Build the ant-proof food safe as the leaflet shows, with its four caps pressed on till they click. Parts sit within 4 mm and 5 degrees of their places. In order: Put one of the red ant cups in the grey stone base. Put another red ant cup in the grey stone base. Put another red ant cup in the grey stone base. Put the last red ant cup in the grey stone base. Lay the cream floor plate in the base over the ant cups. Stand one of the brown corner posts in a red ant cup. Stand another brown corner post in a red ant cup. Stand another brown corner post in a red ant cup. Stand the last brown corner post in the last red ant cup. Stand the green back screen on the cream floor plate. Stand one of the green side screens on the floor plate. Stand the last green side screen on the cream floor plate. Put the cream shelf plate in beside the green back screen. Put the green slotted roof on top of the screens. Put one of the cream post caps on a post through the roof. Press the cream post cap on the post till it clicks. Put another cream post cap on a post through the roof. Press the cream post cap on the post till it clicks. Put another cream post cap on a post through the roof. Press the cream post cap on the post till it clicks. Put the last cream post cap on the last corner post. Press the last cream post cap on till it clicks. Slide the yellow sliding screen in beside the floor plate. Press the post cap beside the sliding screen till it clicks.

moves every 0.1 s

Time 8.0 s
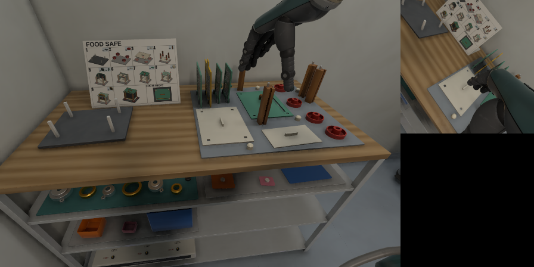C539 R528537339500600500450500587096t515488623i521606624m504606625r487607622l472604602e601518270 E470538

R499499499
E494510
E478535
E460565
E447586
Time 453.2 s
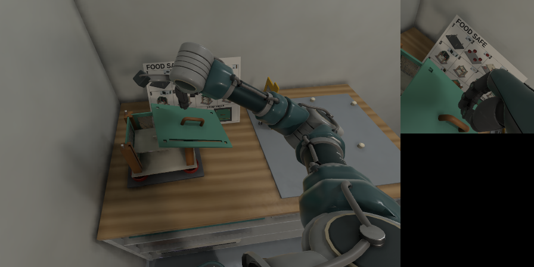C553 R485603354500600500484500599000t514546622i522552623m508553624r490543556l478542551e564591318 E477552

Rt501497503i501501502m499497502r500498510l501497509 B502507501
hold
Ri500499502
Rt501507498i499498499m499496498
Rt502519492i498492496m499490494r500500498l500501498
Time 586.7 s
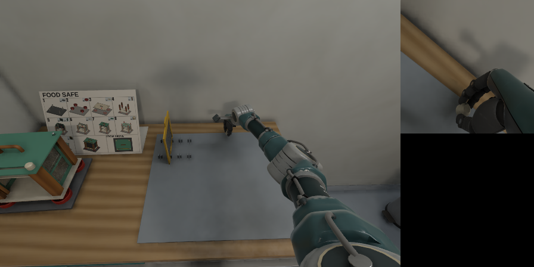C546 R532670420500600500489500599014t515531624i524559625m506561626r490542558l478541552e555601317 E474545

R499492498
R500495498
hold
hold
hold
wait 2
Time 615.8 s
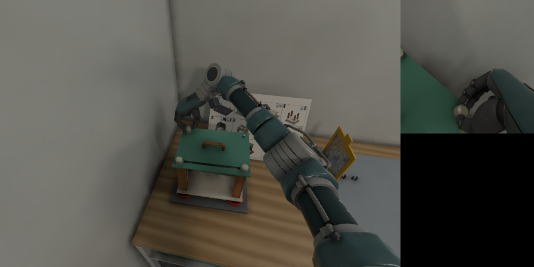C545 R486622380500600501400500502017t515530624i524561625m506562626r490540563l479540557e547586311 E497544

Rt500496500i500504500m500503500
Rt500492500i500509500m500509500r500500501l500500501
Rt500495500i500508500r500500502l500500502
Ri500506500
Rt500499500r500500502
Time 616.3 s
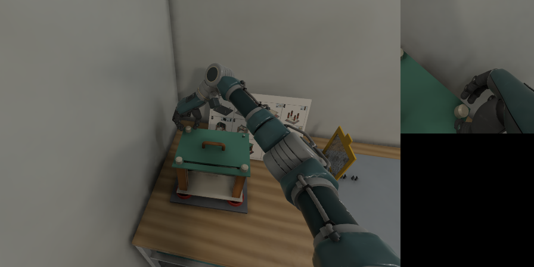C545 R486623380500600501400500502034t515523624i524571625m506572625r490540565l478540558e547586311 E497544

R499498498l500500501
R499497498r500500501
R499496498
R499495499
R499496499l501499500
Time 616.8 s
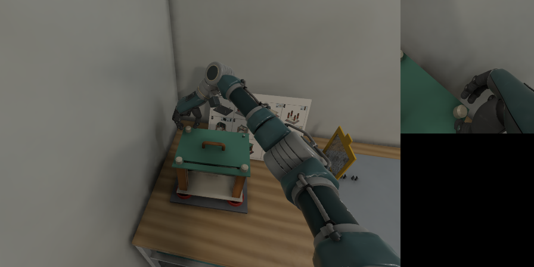C545 R486621380500600501400500502035t515522624i524572625m506572625r490540566l478540559e547585311 E497544

hold
R499499498
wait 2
R499493498t500505500i500495500m500494500
R498487498t500501500i500499500m500499500
R498482499t500505500i500498500m500497499r500500499l500500499
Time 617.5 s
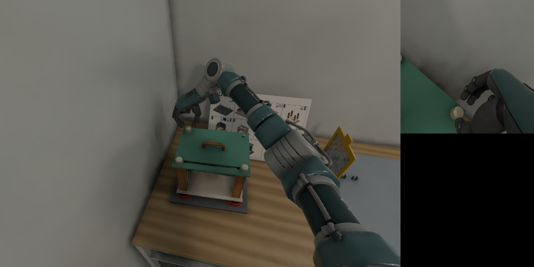C545 R486618380500600501400500502030t515525624i524569625m506569625r490540566l479539559e547584312 E497544

R499482499t500497500i500503500m500503500r500500501l500501500
R500482499m500503500r500500501e499486504
R501482498500501500500r500500501l500500501
R507488494500504500500
R515495489500508500500
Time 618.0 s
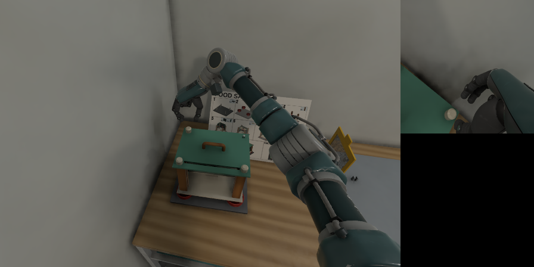C545 R488611379500600501400500506035t515522624i524572625m506572625r490540566l479539560e550581312 E497544

R523499485500511500500
R526499484500513500500
R527499483499514500500
R527499483499514500500
R527499483500513500500
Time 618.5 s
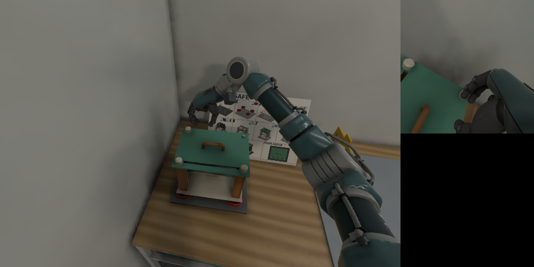C545 R500611373500600500404500526035t515522624i524572625m506572625r490540566l479539560e568588305 E497544

R527499482500513500500
R527499482499514500500
R526499482499514500500
R526499482500513499500e531501480
R526500482500513499500
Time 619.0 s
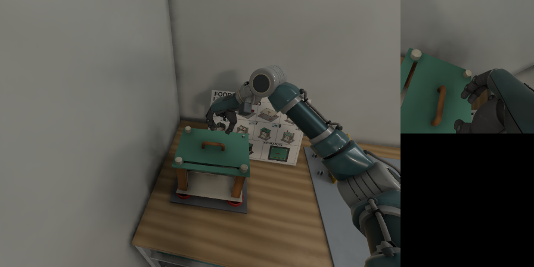C545 R516610363500600501414500551035t515522624i524572625m506572625r490540566l479539560e584590295 E497544

R526500482500514500500
R525499482500514500500
R525498482499513500500
R525497484499513500500
R525498484500514500500
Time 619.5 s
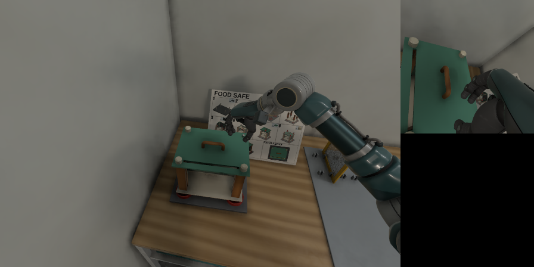C545 R529609355500600500428500570035t515522624i524572625m506572625r490540566l479539560e597589283 E497544

R526498484500514500500
R526499483500513500500
R527500482500513499500
R527500482500513499500
R527498482499514500500
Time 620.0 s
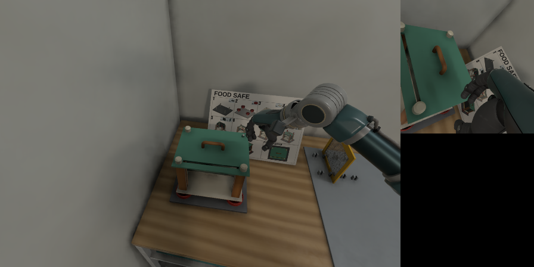C545 R543609347500600500447500585035t515522624i524572625m506572625r490540566l479539560e608585270 E497544

R527498482499514500500
R527499482500513500500
R525500482500513500500
R522499483500513500500
R519499486500511499500
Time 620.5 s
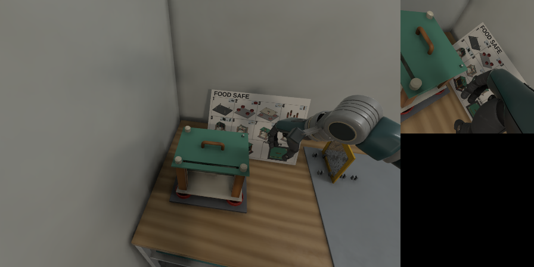C545 R556609339500600500469500595035t515522624i524572625m506572625r490540566l479539560e616576255 E497544

R515499489500508499500
R511498491500506500500
R507498493499504500500
R503498495
R500499498
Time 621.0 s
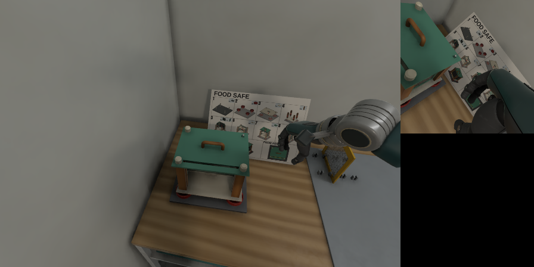C545 R561608335500600499476501597035t515522624i524572625m506572625r490540566l479539560e619570249 E497544

hold
hold
hold
B499498500
B499495500
B498492501
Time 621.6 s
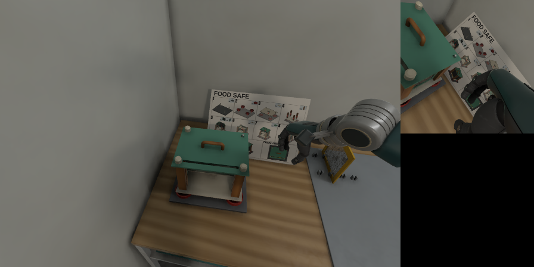C545 R561608335500600499476501597035t515522624i524572625m506572625r490540566l479539560e620570249 E497544

B497488501
B496485501
B495481501
B494478502
B493475502
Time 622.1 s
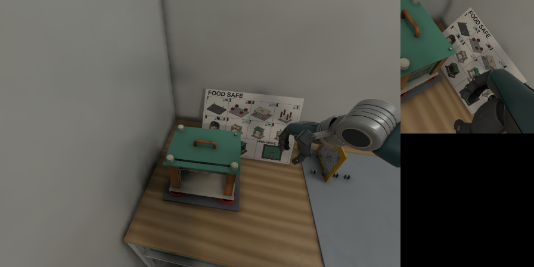C545 R561608335500600499476501597035t515522624i524572625m506572625r490540566l479539560e620569248 E497544

B492472502
B492470502
B491467503
B490464503
B489461503
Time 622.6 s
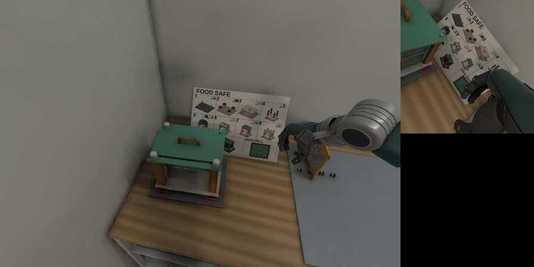C545 R561608335500600499476501597035t515522624i524572625m506572625r490540566l479539560e620569248 E497544

B489459503
B489457504
B488454504
B487452504
B487451504
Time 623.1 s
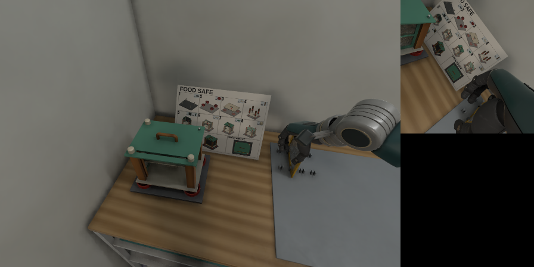C545 R561608335500600499476501597035t515522624i524572625m506572625r490540566l479539560e619570248 E497544

B487450504
B486449504
B486447504
B486446504
B486446504
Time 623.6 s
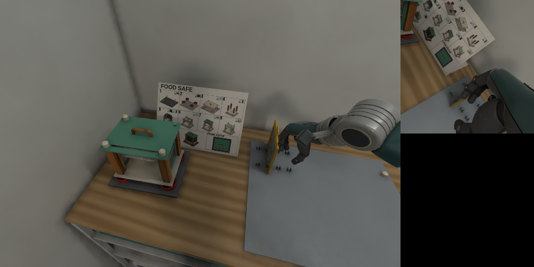C545 R561608335500600499476501597035t515522624i524572625m506572625r490540566l479539560e619570249 E497544

B485446505
B485445505
B485445505
B485446504
B486446504
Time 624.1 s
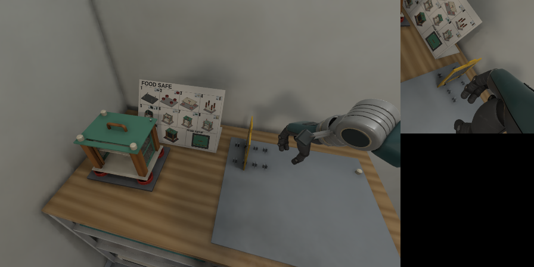C545 R561608335500600499476501597035t515522624i524572625m506572625r490540566l479539560e619570249 E497544

B486447504
B486448504
B486449504
B487450504
B487452504
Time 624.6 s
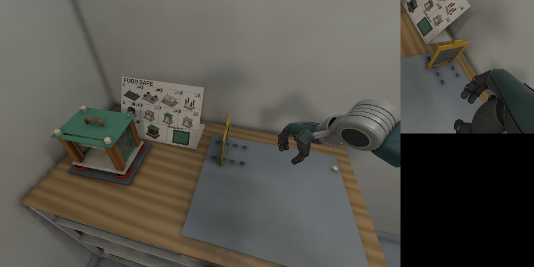C545 R561608335500600499476501597035t515522624i524572625m506572625r490540566l479539560e619570249 E497544

B488454504
B488455504
B489457503
B489460503
B490463503
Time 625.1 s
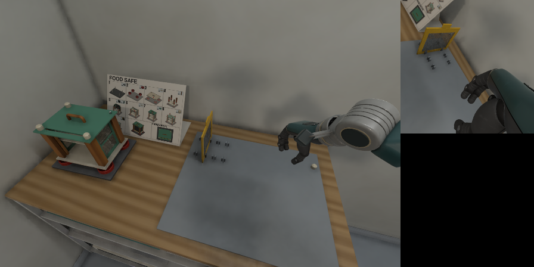C545 R561608336500600499476501597035t515522624i524572625m506572625r490540566l479539560e619570249 E497544

B490465503
B491468503
B492471502
B493474502
B494476502
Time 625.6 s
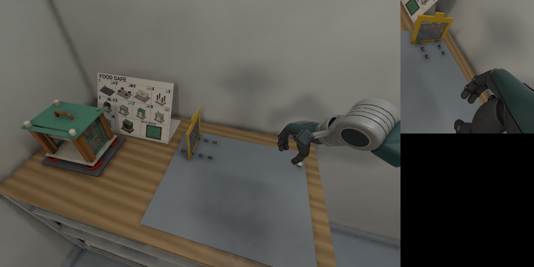C545 R561608336500600499476501597035t515522624i524572625m506572625r490540566l479539560e619570249 E497544

B495480502
B495483501
B496487501
B497490501
B499494501
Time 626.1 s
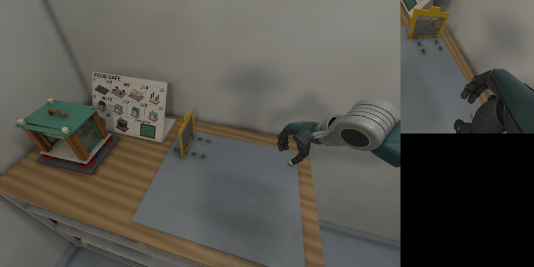C545 R561608336500600499476501597035t515522624i524572625m506572625r490540566l479539560e619570249 E497544

B499497500
hold
hold
hold
hold
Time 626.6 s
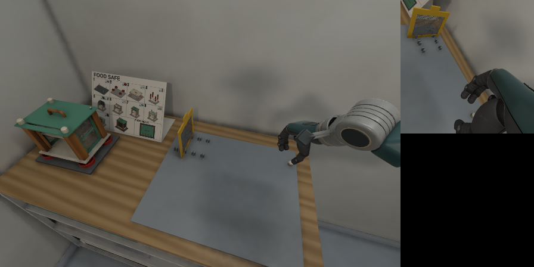C545 R561608335500600499476501597035t515522624i524572625m506572625r490540566l479539560e619570249 E497544

hold
E494501
E474504
E447508
E427510
